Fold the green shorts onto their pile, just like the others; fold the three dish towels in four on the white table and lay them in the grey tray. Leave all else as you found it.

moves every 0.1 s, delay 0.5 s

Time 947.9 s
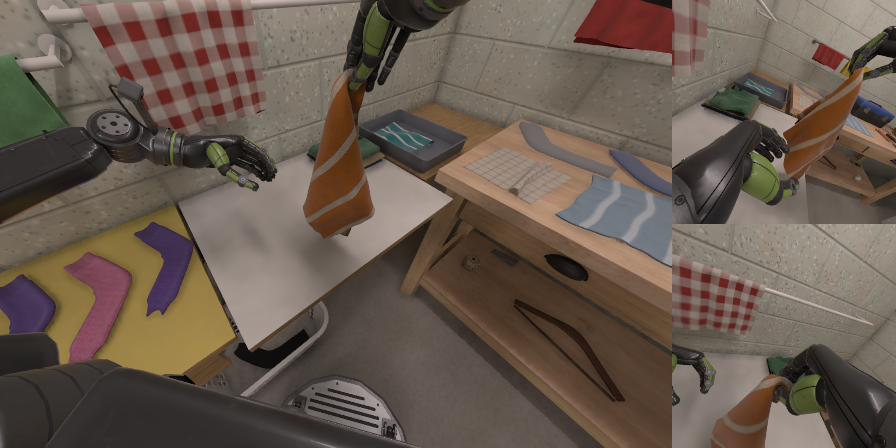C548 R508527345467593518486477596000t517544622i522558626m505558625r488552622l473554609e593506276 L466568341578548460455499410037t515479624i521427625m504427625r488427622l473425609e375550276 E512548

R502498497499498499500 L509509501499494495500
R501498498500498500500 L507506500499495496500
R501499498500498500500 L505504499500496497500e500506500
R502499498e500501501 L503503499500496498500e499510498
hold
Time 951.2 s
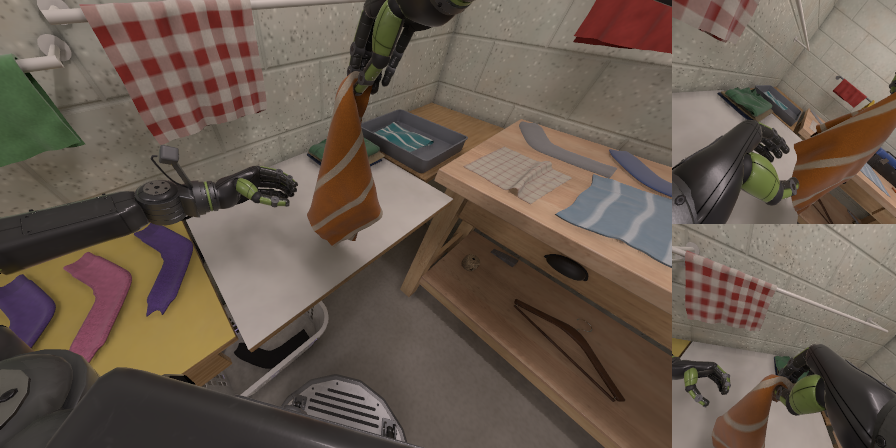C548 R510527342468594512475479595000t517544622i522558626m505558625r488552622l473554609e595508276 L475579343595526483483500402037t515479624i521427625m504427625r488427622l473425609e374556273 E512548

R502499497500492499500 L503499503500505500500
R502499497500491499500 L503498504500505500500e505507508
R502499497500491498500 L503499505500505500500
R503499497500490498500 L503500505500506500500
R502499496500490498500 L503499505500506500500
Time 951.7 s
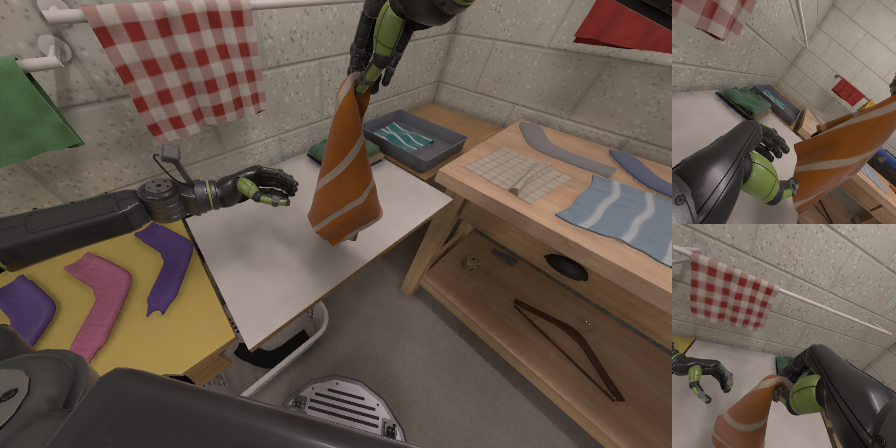C548 R510527342468594511471479593000t517544622i522558626m505558625r488552622l473554609e596514280 L475579344595526481481500402037t515479624i521427625m504427625r488427622l473425609e374556275 E512548

R502498497500490499500 L504499505500506501500
R502498497500489498500 L504499506500506501500
R503499497500489498500 L504499506500506500500e508509513
R502499497500489498500 L503499505500507500500e508511512
R502499496500490498500 L503500505500506500500e508511511
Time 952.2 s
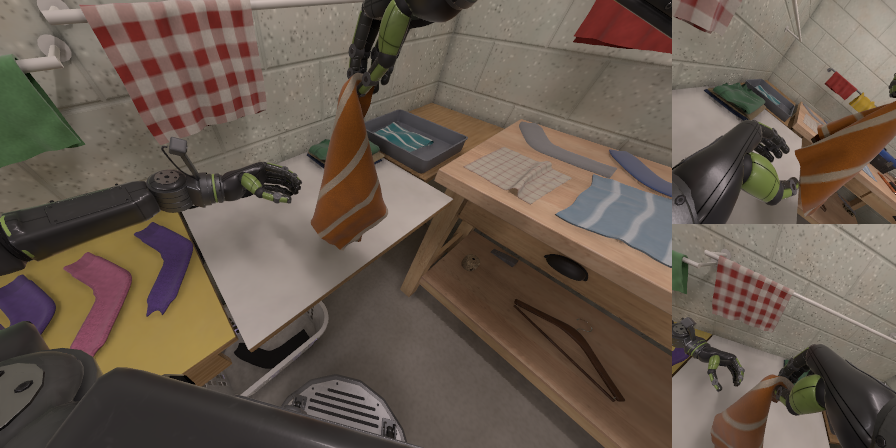C548 R511527341470595506455481587000t517544622i522558626m505558625r488552622l473554609e597517281 L477580347592526472471500404037t515479624i521427625m504427625r488427622l473425609e376559280 E512548

R501499496500490498500 L503499505500506500500
R502498497500490499500 L504500505500506500500
R502499497500490499500 L504499505500505500500
R501499497500491498500e491513511 L504499505500505500500e509509510
R500498496501491498500e485525519 L503499504500505500500e509510509
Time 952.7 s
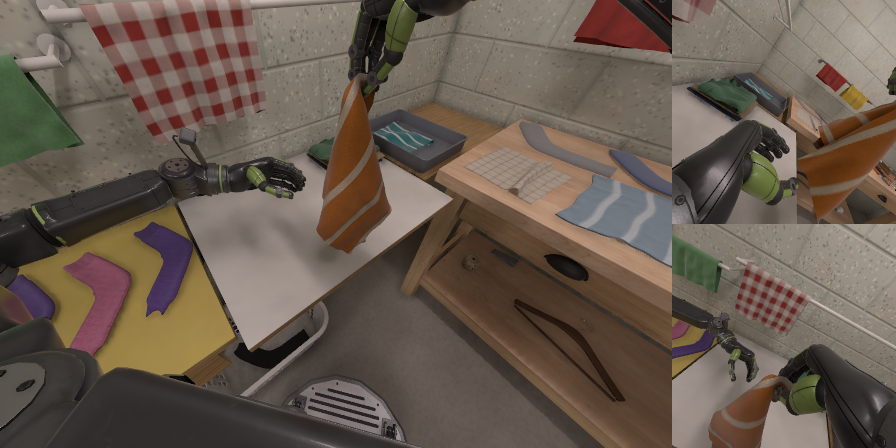C548 R512527340473596500438483577000t518544622i522558626m505558625r488552622l473554609e596520284 L478579349588526461460500409037t515479624i521427625m504427625r488427622l473425609e380563286 E512548

R498499495501492498500e475539527 L502500503500504500500e508509509
R501500496499495499500e468545528 L502499503501504500500e507507507
R504501498e477531517
Re490512506
R502498497
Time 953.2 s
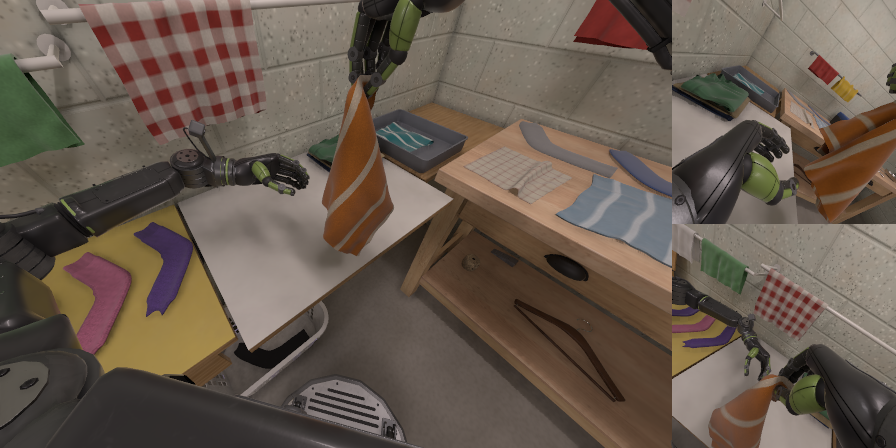C548 R512527339477597496425485564000t518544622i522558626m505558625r488552622l473554609e593524287 L479580352584526452450500413037t515479624i521427625m504427625r488427622l473425609e384567292 E512548

hold
hold
hold
hold
L501499500
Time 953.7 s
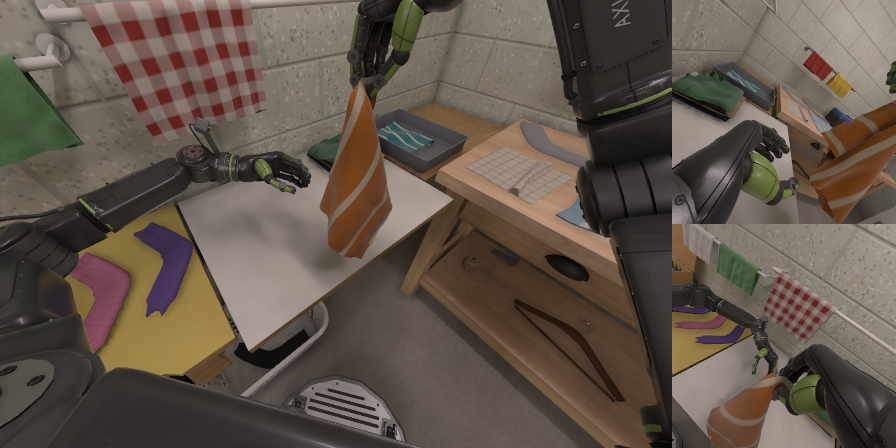C548 R513528338478597494420486559000t518544622i522558626m505558625r488552622l473554609e583540296 L480580354581526447446500416037t515479624i521427625m504427625r488427622l473425609e387569294 E512548

hold
hold
hold
hold
hold
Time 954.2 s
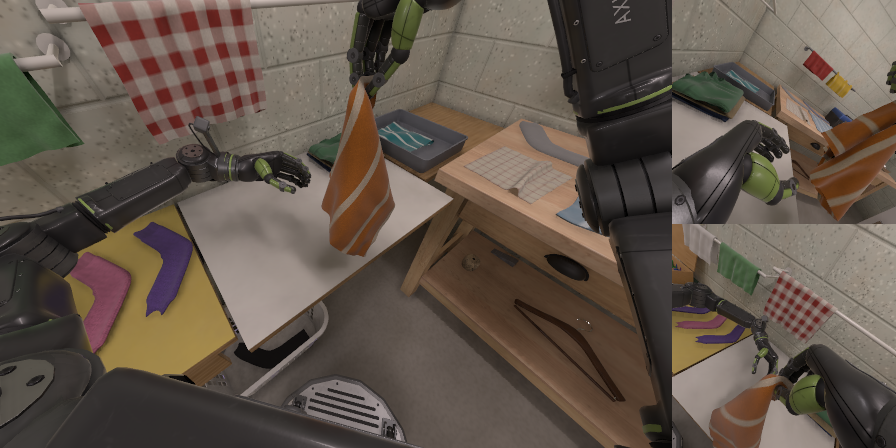C548 R513527338479597494420486559000t518544622i522558626m505558625r488552622l473554609e582539297 L480580354581526448446500416037t515479624i521427625m504427625r488427622l473425609e387569294 E512548

hold
hold
hold
hold
hold
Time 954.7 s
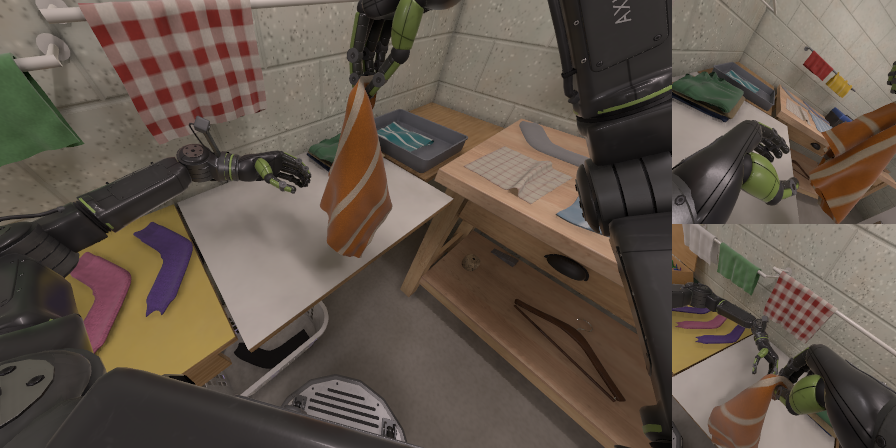C548 R513527338479597494420486559000t518544622i522558626m505558625r488552622l473554609e582539297 L480580354581526447446500416037t515479624i521427625m504427625r488427622l473425609e388569295 E512548

hold
hold
hold
hold
hold
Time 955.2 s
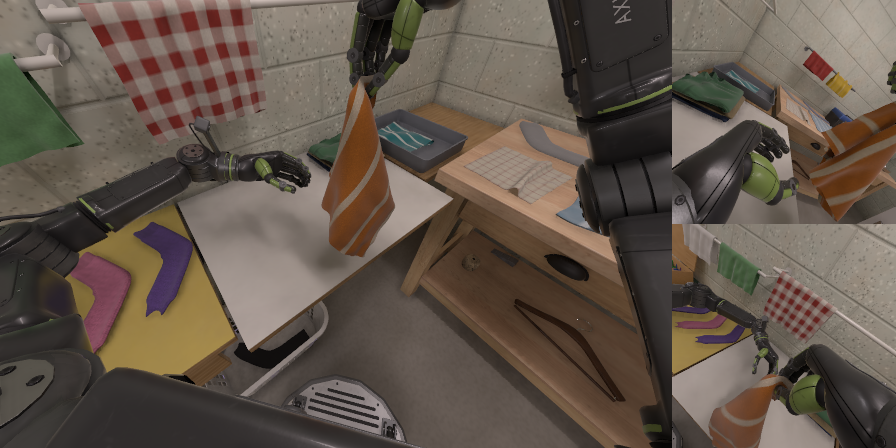C548 R513527338479597494420486559000t518544622i522558626m505558625r488552622l473554609e582539297 L480580354581526448446500416037t515479624i521427625m504427625r488427622l473425609e387569295 E512548

L502497500500502500500t500501500i500499500r500499500l500499500
L505496501500504500500m500499500
L507496501500506500500i500499500l500499500e512507511
L507496499499507500500t500501500i500499500r500499500l500499500e513509511
L507496498499507500500l500499500e513507512
L508496497500507500500t500501500i500499500m500499500r500499500l500499500e513506512
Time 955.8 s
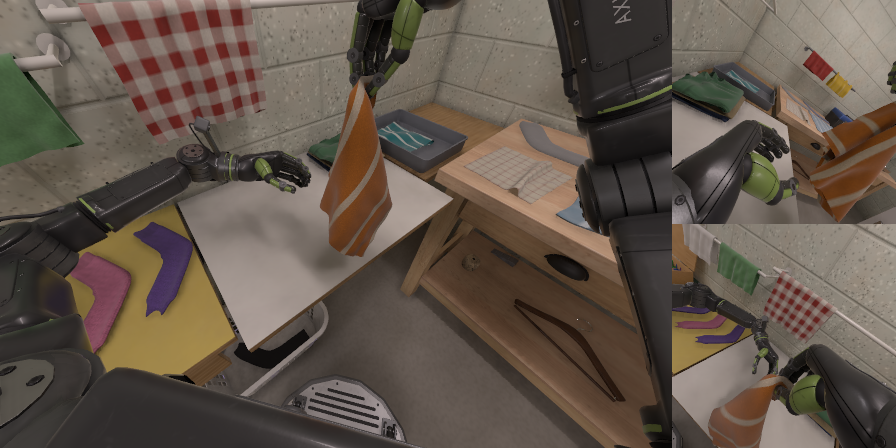C548 R513527338479597494420486559000t518544622i522558626m505558625r488552622l473554609e582539297 L480580354581526448446500416037t515479624i521427625m504427625r488427622l473425609e387569295 E512548

L509496496500508500500e514507511
L509497494500509499500t500501500i500499500r500499500l500499500
L509498492499509499500
L510498491499508499500
L510498489499508500500
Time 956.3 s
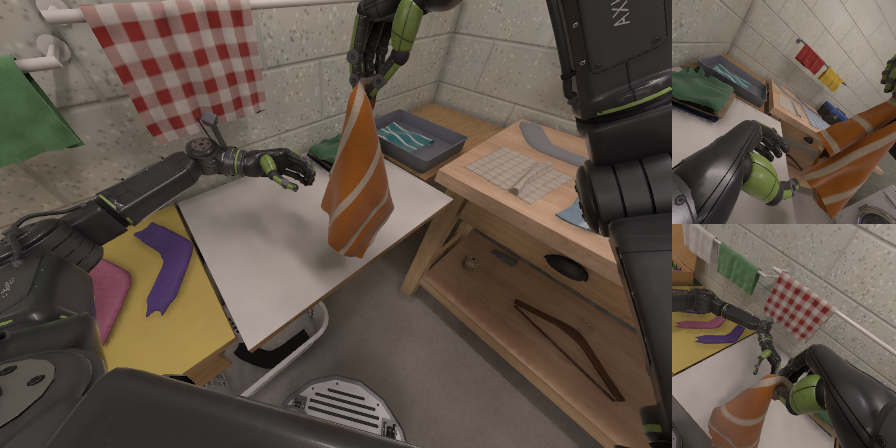C548 R513528338479597494420486559000t518544622i522558626m505558625r488552622l473554609e583539297 L482579354576525440438500421039t515480624i521426625m504426625r488426622l473424609e393573300 E512548

L510499488499509500500
L511500486499510499500e513508507
L512501482499509499500e513512506
L512502480499506499500
L511501479500504499500
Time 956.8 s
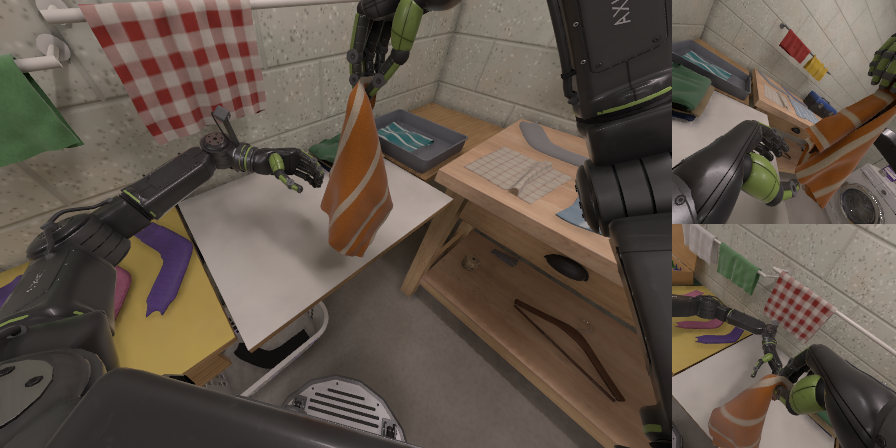C548 R513527338479597494420486559000t518544622i522558626m505558625r488552622l473554609e582539297 L487578351565523428426500433042t514481624i521425625m504425625r488424622l473422609e399575305 E512548

L509502480
L508502482t501500500i500501500m500501500r500501500l500501500
L508503483
L507502486
L504501492
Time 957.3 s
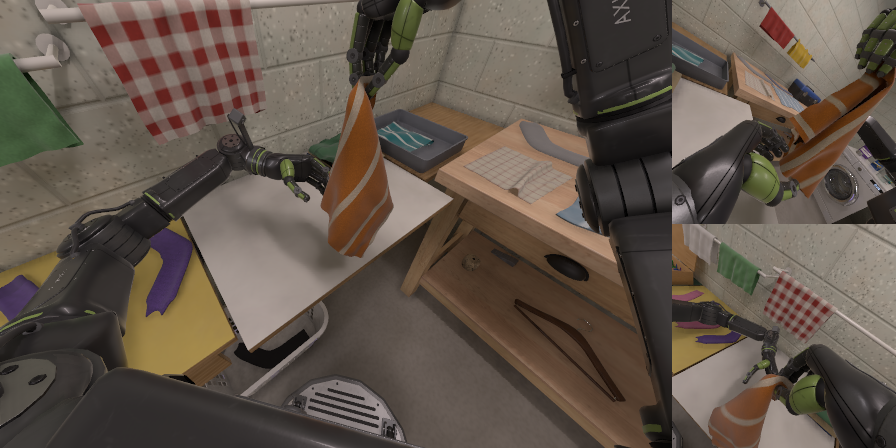C548 R513527338479597494420486559000t518544622i522558626m505558625r488552622l473554609e582539297 L492578342553521418416500445042t514481624i521425625m504425625r488424622l473422609e404579307 E512548

hold
hold
hold
L501498498
hold
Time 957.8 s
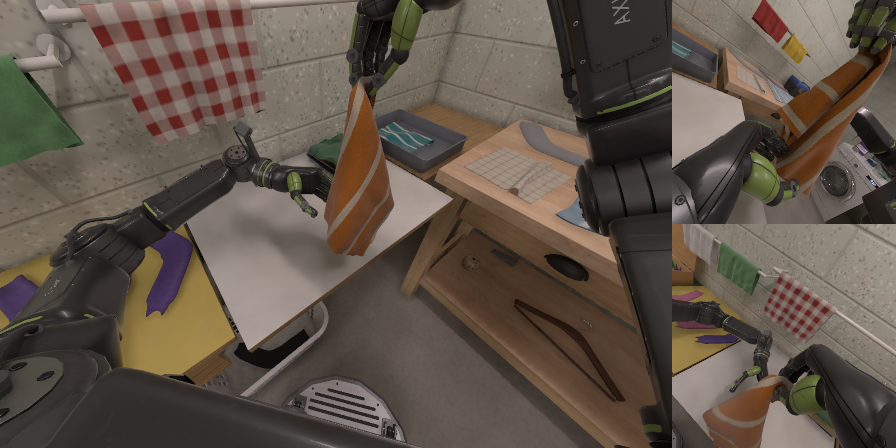C548 R512527338479597494420486559000t518544622i522558626m505558625r488552622l473554609e582539297 L496580334552521417415500447041t515481624i521426625m504426625r488425622l473423609e401581304 E512548

hold
hold
L497498504i500499500m500499500r500499500l500499500
L494497509t500501500i500498500m500498500r500498500l500498500
L493496512
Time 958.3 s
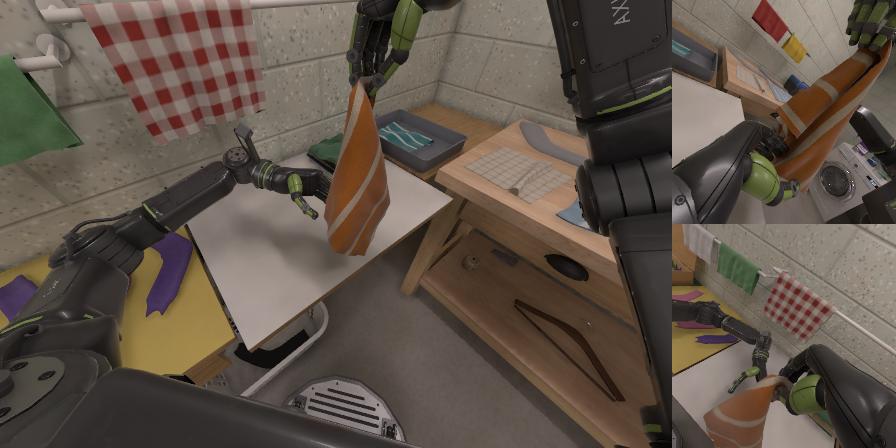C548 R513527338479597494420486559000t518544622i522558626m505558625r488552622l473554609e582539297 L496580333552521417415500447041t515481624i521426625m504426625r488425622l473423609e401581304 E512548

L493496512t500502500i500498500m500498500r500498500l500498500
L494496512t500502500
L495496512500501500500t500503500i500498500m500497500r500498500l500498500
L497497511m500498500l500498500
L499498509500501501500t500503500i500497500m500497500r500497500l500497500
